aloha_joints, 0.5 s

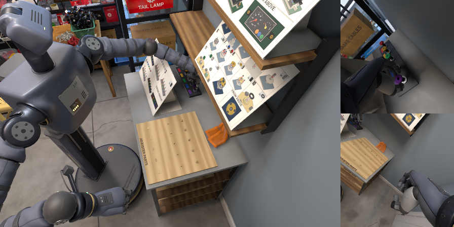R joints 36 77 -19 122 92 -74 -2, 442 -300 352, 0 0 -100, 76 65 0, 11, tips 17 28 107, 17 66 108, 6 43 74, -10 40 66, -21 39 60. L joints 53 53 -66 57 51 -90 126, 515 561 67, 7 -12 -99, 51 -85 14, 30, tips 15 -24 124, 24 -70 125, 6 -69 125, -10 -40 66, -21 -39 59. Torso joints 790. Base. Camera 661 -401 1082, -19 55 -81, 95 31 -1
[0.927, 0.923, -1.144, 0.997, 0.889, -1.576, 2.208, 0.31, 0.015, -0.024, 0.124, 0.024, -0.070, 0.125, 0.006, -0.069, 0.125, -0.010, -0.040, 0.066, -0.021, -0.039, 0.059, 0.634, 1.343, -0.330, 2.134, 1.606, -1.289, -0.030, 0.12, 0.017, 0.028, 0.107, 0.017, 0.066, 0.108, 0.006, 0.043, 0.074, -0.010, 0.040, 0.066, -0.021, 0.039, 0.060, 0.790, 0.000, 0.000, 0.000]

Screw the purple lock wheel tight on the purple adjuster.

[0.865, 1.059, -1.177, 1.219, 0.822, -1.352, 1.860, 0.16, 0.016, -0.037, 0.121, 0.023, -0.063, 0.124, 0.006, -0.062, 0.123, -0.010, -0.040, 0.065, -0.021, -0.039, 0.059, 0.634, 1.344, -0.329, 2.135, 1.606, -1.289, -0.028, 0.12, 0.017, 0.028, 0.107, 0.017, 0.066, 0.108, 0.006, 0.043, 0.073, -0.010, 0.040, 0.066, -0.021, 0.039, 0.059, 0.790, 0.000, 0.000, 0.000]
